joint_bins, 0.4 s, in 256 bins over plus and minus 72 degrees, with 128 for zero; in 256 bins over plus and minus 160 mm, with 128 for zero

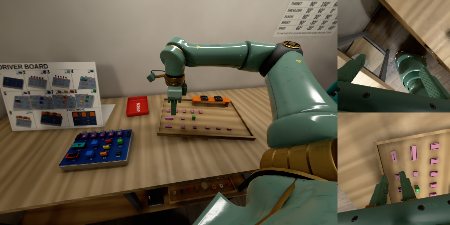R joints 131 61 -109 115 -111 109 -36, 461 -292 119, 0 1 -100, 79 -61 0, 24. L joints 146 64 -107 103 164 -136 91, 452 359 237, 0 0 -100, 0 -100 0, 110. Torso joints 230. Base. Head -38 40. Camera 182 -52 413, 61 -47 -64, -61 -79 0

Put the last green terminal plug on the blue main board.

128 153 119 127 115 129 108 56 128 128 128 128 128 128 128 255 128 128 128 128 128 128
